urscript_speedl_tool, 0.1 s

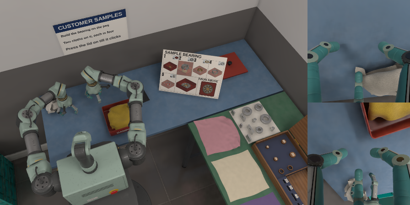R -360 1430 951, 0 100 0, -49 0 -87, 50, tips 0 -33 147, 29 17 147, -28 16 147. L -556 1529 912, 0 100 -1, -76 -1 -65, 83, tips 0 50 147, 42 -25 147, -43 -25 147. Base. Camera 1560, 0 84 54, 100 -1 0

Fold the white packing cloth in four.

speedl(in_tool([0.000, 0.000, 0.000, 0.00, 0.00, 0.00]), a=5) # right
rq_move(166) # right
set_thumb([0.000, 0.000, 0.000]) # right
set_index([0.000, 0.000, 0.000]) # right
set_middle([0.000, 0.000, 0.000]) # right
speedl(in_tool([-0.009, -0.003, 0.027, 0.00, 0.00, 0.00]), a=5) # left
rq_move(105) # left
set_thumb([0.000, 0.000, 0.000]) # left
set_index([0.000, 0.000, 0.000]) # left
set_middle([0.000, 0.000, 0.000]) # left
set_base([0.000, 0.000, 0.00])
